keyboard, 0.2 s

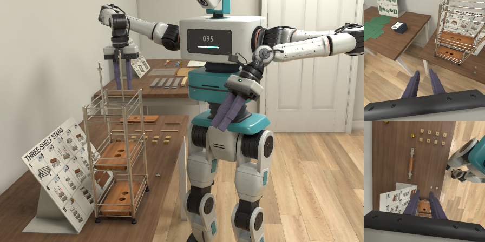R -247 367 1593, 0 100 -1, 99 0 -11, 32. L 99 407 1200, -57 76 -30, -46 0 89, 32. Base. Camera 729, -1 31 95, 100 4 0

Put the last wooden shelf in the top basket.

R> a23 f20 w36
